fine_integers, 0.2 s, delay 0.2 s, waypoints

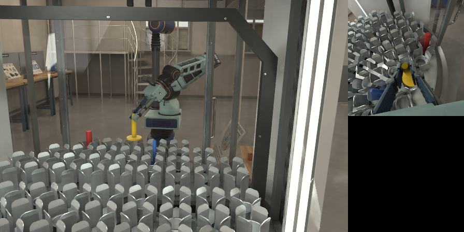R -79 -572 443, -56 -46 -69, -63 77 0, 21. Base. Camera 214 -1937 779, -8 97 -23, 100 8 2
-7890,-57232,44300,7913,-22186,3458,2058,0,0,0

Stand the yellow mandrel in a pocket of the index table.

-7770,-57250,39028,7929,-22173,3442,0,31,24,0
